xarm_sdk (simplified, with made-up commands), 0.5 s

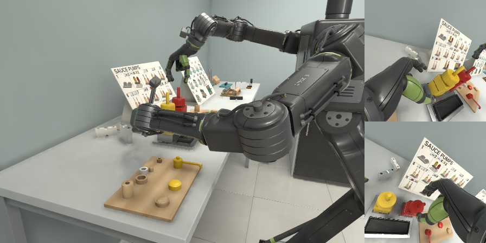R 529 -40 230, 1 0 -100, 94 -33 1, 56, tips 15 14 124, 24 84 126, 6 84 125, -10 40 66, -22 39 59. L 554 146 119, -17 -90 -41, -98 18 2, 77, tips 15 -3 125, 24 -94 126, 6 -95 125, -10 -41 65, -22 -39 59. Base. Camera 232 896 372, 27 -91 -31, -96 -29 0
right.set_servo_cartesian([528.9, -39.9, 229.8, 179.7, 0.0, 70.8])
right.set_gripper_position(492)
right.move_thumb(14.9, 13.6, 124.4)
right.move_index(23.6, 84.3, 125.5)
right.move_middle(6.4, 84.1, 125.1)
right.move_ring(-9.8, 39.9, 65.5)
right.move_little(-21.6, 39.1, 58.8)
left.set_servo_cartesian([554.1, 145.8, 118.7, 177.3, -65.9, -97.6])
left.set_gripper_position(679)
left.move_thumb(15.3, -2.8, 125.2)
left.move_index(23.6, -94.4, 125.8)
left.move_middle(6.3, -94.6, 125.0)
left.move_ring(-10.0, -40.5, 65.5)
left.move_little(-21.6, -38.9, 59.1)
base.move(0.0, 0.0, 0.0)

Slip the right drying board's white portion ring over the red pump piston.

right.set_servo_cartesian([515.8, -121.3, 220.4, 179.9, 0.3, 78.7])
right.set_gripper_position(370)
right.move_thumb(15.2, 24.2, 123.4)
right.move_index(23.6, 76.7, 125.0)
right.move_middle(6.4, 76.0, 124.7)
right.move_ring(-9.9, 40.2, 64.5)
right.move_little(-21.4, 39.1, 58.3)
left.set_servo_cartesian([546.2, 183.6, 126.6, 181.4, -46.9, -105.4])
left.set_gripper_position(623)
left.move_thumb(15.3, -4.6, 124.0)
left.move_index(23.4, -88.8, 125.6)
left.move_middle(6.3, -88.0, 125.2)
left.move_ring(-10.0, -40.5, 66.2)
left.move_little(-20.6, -38.9, 59.8)
base.move(-0.1, 0.1, 0.0)
